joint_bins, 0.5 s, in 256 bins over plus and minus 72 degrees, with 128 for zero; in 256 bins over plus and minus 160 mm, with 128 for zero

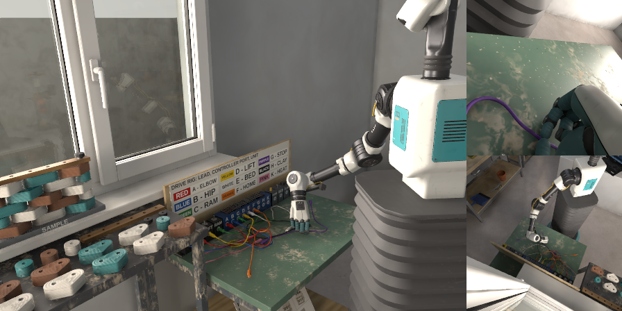R joints -7 44 55 -93 79 54, 247 -408 -7, -3 0 -100, 7 100 0, 0, tips 18 35 104, 20 49 104, 7 44 72, -10 40 64, -21 39 58. Torso joints 384. Base. Camera 505 980 783, 1 -95 -30, -100 0 -4

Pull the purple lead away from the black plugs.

128 128 129 128 128 128 0 128 135 124 129 123 124 128 128 124 128 128 125 128 128 126 128 128 128 128
